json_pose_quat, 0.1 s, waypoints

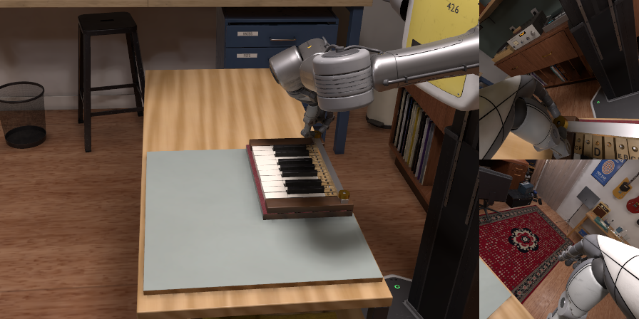R 594 -319 593, 0 0 -100, 100 0 0, 104, tips 9 -10 133, 25 112 135, 7 113 135, -11 113 131. L 315 -165 62, 1 -1 -100, 95 32 1, 6, tips 17 -36 122, 18 -69 124, 7 -47 71, -11 -44 63. Camera 1038 1061 810, -33 -79 -51, -93 37 3
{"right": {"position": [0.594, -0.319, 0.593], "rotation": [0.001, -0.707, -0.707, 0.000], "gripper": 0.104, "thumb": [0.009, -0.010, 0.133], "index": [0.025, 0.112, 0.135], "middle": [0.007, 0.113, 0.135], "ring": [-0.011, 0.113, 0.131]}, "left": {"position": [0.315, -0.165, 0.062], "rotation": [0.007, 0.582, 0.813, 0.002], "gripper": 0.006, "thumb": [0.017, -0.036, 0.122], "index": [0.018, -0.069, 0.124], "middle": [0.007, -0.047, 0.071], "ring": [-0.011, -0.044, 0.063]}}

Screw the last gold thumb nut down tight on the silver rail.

{"right": {"position": [0.595, -0.318, 0.593]}, "left": {"position": [0.314, -0.164, 0.061], "rotation": [-0.001, 0.825, 0.565, 0.002], "gripper": 0.000, "thumb": [0.018, -0.046, 0.118], "index": [0.020, -0.055, 0.118], "middle": [0.007, -0.048, 0.068], "ring": [-0.011, -0.045, 0.061]}}
